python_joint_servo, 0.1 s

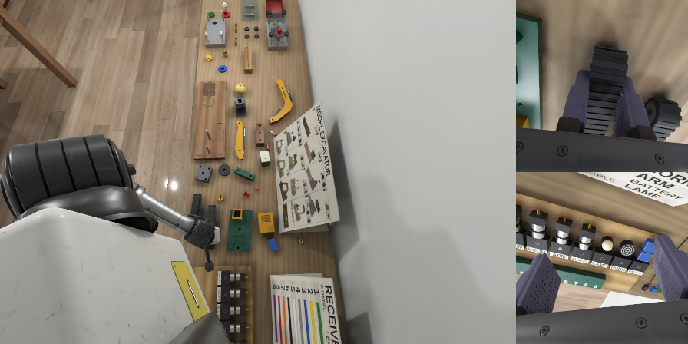R joints -57 2 0 142 0 -85 1, 60 -240 210, -2 -1 -100, 2 -100 1, 94. L joints -26 36 -48 107 2 -63 119, 72 208 32, 0 0 -100, -89 46 0, 25. Torso joints 615. Base. Head 61 69. Camera 187 49 938, 18 31 -93, 87 -49 0
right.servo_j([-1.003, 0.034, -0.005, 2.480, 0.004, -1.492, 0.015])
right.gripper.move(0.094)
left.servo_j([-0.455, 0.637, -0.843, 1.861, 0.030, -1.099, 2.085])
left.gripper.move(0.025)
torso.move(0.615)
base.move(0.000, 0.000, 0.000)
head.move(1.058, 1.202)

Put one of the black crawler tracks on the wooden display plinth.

right.servo_j([-1.003, 0.033, -0.007, 2.479, 0.003, -1.492, 0.016])
left.servo_j([-0.477, 0.676, -0.828, 1.917, 0.040, -1.116, 2.088])
left.gripper.move(0.015)
head.move(1.055, 1.201)
